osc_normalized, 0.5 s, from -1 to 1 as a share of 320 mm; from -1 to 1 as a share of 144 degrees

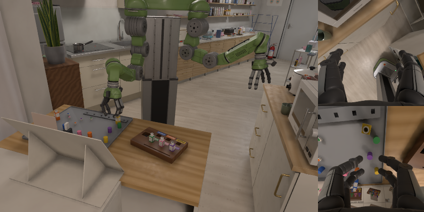R 406 -360 112, 15 -9 -98, 52 85 0, 36, tips 19 -26 146, 18 26 146, -18 26 147, -18 -25 146. L 390 509 253, 15 15 -98, 46 -89 -6, 126, tips 18 74 147, 18 -74 147, -18 -74 147, -18 74 147. Base. Camera 1476 -318 672, -88 18 -43, 18 98 4

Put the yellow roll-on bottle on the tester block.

[-0.002, -0.001, 0.001, 0.000, 0.000, 0.000, 0.43, 0.000, 0.000, 0.000, 0.000, 0.000, 0.000, 0.000, 0.000, 0.000, 0.000, 0.000, 0.000, -0.003, -0.001, 0.001, 0.000, 0.000, 0.000, -1.00, 0.000, 0.000, 0.000, 0.000, 0.000, 0.000, 0.000, 0.000, 0.000, 0.000, 0.000, 0.000, 0.070, 0.189, -0.057]
